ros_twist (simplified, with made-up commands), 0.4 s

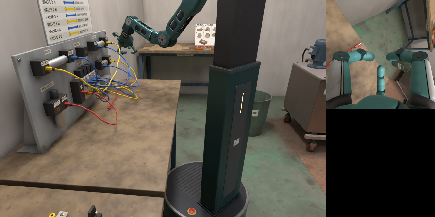R 668 78 1011, 49 -45 -75, -31 -89 34, 32, tips 0 -24 136, 21 12 136, -21 12 136. Base. Camera -689 864 1290, 71 -56 -42, -63 -78 -2

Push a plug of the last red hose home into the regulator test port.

twist: {linear: {x: 0.000, y: 0.000, z: -0.092}, angular: {x: 0.00, y: 0.00, z: 0.00}}
gripper: {position: 0.032}
thumb: {thumb_x: 0.000, thumb_y: 0.000, thumb_z: 0.000}
index: {index_x: 0.000, index_y: 0.000, index_z: 0.000}
middle: {middle_x: 0.000, middle_y: 0.000, middle_z: 0.000}
cmd_vel: {linear: {x: 0.000, y: 0.000}, angular: {z: 0.000}}
